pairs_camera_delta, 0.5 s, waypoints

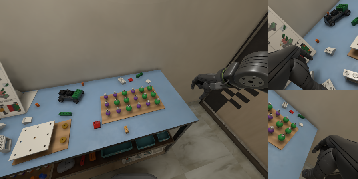R 271 10 442, 1 70 71, -17 -70 69, 30, tips 13 10 105, 12 69 105, 5 36 63, -8 34 55, -18 33 50. L -645 170 453, 13 70 70, -5 71 -70, 50, tips 13 3 104, 13 -82 105, 5 -36 62, -9 -34 55, -18 -33 50. Base. Head 0 46. Camera 522, 0 -70 -72

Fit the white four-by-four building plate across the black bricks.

R: position x=+0 y=+0 z=+0 grip=+1 thumb thumb_x=+0 thumb_y=+0 thumb_z=+0 index index_x=+0 index_y=+0 index_z=+0 middle middle_x=+0 middle_y=+0 middle_z=+0 ring ring_x=+0 ring_y=+0 ring_z=-1 little little_x=+0 little_y=+0 little_z=+0 | L: position x=-29 y=+52 z=+0 rotation rx=-0.4 ry=+4.9 rz=-5.9 grip=-1 thumb thumb_x=+0 thumb_y=+0 thumb_z=+0 index index_x=+0 index_y=+0 index_z=+0 middle middle_x=+0 middle_y=+0 middle_z=+0 little little_x=+0 little_y=+0 little_z=+0 | base forward=+0 left=+0 turn_left=+0.0
